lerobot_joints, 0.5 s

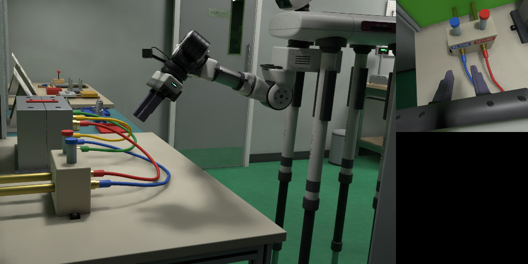R joints -9 106 -84 82 -111 88 74, 724 484 1086, 59 18 -79, 29 -96 0, 34. Torso joints 616. Base. Camera 698 1577 1281, -11 -97 -21, -99 10 6
{"j1.pos": -8.9, "j2.pos": 106.3, "j3.pos": -83.8, "j4.pos": 81.7, "j5.pos": -111.3, "j6.pos": 87.7, "j7.pos": 73.6, "grip.pos": 30, "t1.pos": 616.1, "forward.pos": 0.0, "left.pos": 0.0, "turn_left.pos": 0.0}

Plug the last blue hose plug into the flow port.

{"j1.pos": -8.7, "j2.pos": 107.6, "j3.pos": -82.7, "j4.pos": 82.4, "j5.pos": -109.9, "j6.pos": 89.3, "j7.pos": 73.8, "grip.pos": 30, "t1.pos": 616.0, "forward.pos": 0.0, "left.pos": 0.0, "turn_left.pos": 0.0}
